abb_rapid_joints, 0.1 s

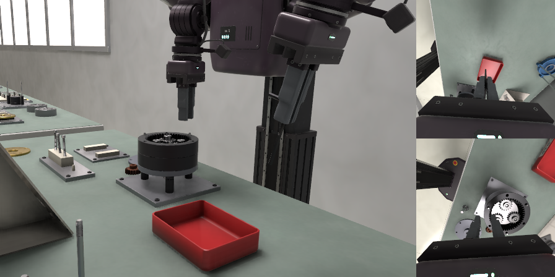R joints 110 3 -104 109 -71 14 76, 345 60 159, 0 0 -100, 87 49 0, 23. L joints 143 70 -144 91 -81 30 24, 459 428 223, 4 -26 -97, 99 14 0, 5. Torso joints 776. Base. Camera 855 725 293, -64 -74 -22, -76 65 4
T_ROB_R: MoveAbsJ [110.0,2.8,-104.1,108.6,-71.0,14.4,76.2], vmax, fine, tool0;
T_ROB_R: g_MoveTo 23.2;
T_ROB_L: MoveAbsJ [142.6,70.0,-143.5,90.7,-80.7,29.5,23.9], vmax, fine, tool0;
T_ROB_L: g_MoveTo 4.6;
Set_torso [776.1];
Set_base [0.0,0.0,0.0];

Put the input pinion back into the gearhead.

T_ROB_R: MoveAbsJ [109.4,6.7,-103.9,118.0,-70.7,11.4,80.9], vmax, fine, tool0;
T_ROB_L: MoveAbsJ [142.4,70.0,-143.6,90.6,-80.6,29.5,23.8], vmax, fine, tool0;
T_ROB_L: g_MoveTo 0.0;
